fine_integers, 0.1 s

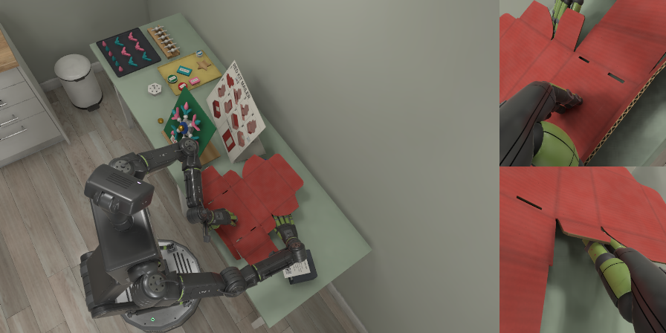R 630 -129 851, 14 10 -98, 10 99 11, 29, tips 56 104 75, 27 144 97, 5 151 104, -18 145 97, -40 123 85. L 380 0 872, 3 0 -100, -100 9 -3, 96, tips 13 14 122, 21 -104 125, 3 -110 124, -12 -107 122, -28 -101 104. Base. Camera 159 -472 2444, 25 40 -88, 92 -37 10
62988,-12905,85055,1578,29952,1579,2874,5564,10360,7510,2688,14362,9669,487,15105,10433,-1806,14502,9728,-4023,12288,8506,37996,-13,87169,-21054,23079,-293,9600,1336,1368,12229,2065,-10375,12486,298,-10953,12416,-1231,-10694,12180,-2754,-10097,10406,0,0,0

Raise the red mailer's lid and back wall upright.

63033,-12811,85242,1583,29929,1770,3020,5588,10414,7434,2755,14437,9581,450,15376,10087,-1814,14488,9744,-4020,12299,8493,37810,-18,85763,-21201,23205,41,9040,1518,1135,12323,2064,-10575,12473,480,-10512,12612,-1223,-10626,12181,-2836,-10414,10207,23,-1,3
